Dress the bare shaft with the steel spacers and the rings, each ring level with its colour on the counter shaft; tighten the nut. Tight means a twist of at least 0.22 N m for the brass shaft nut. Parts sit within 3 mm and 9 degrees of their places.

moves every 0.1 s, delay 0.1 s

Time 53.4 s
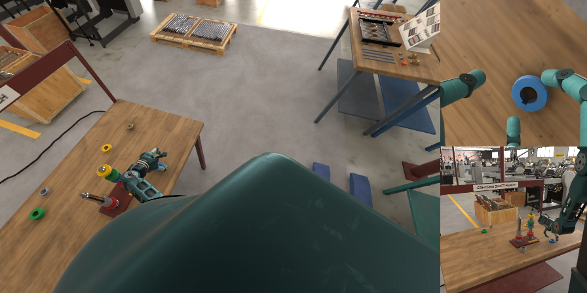C561 R414697338504591541491541409075t500454652i540523653m460523653e463636261

R500511501500504500500
R500513501499504500500
R500511501
R500507501500501500500
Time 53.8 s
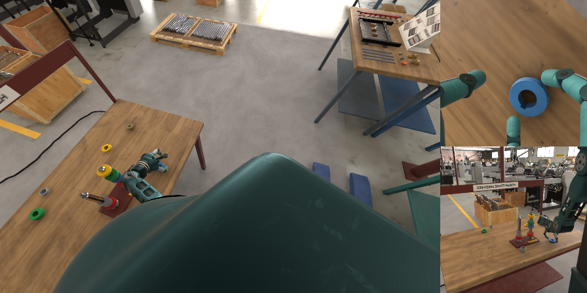C561 R415700338506591540487541410075t500454652i540523653m460523653e460634262

hold
hold
hold
Ri491495500m510494500
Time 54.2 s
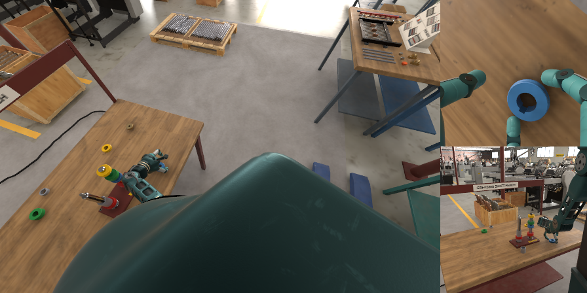C561 R414702338506591540486541410075t500454652i540523653m460523653e459634263

hold
Ri491495500m510494500
Ri492496499m507496499
Ri490494499m510494498
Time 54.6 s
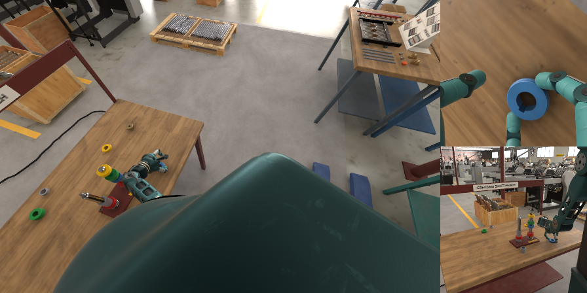C561 R415702338506591540486541410063t500454652i533519653m468518653e459634263

Rm512493497
Rm513493496
hold
Rm513493496
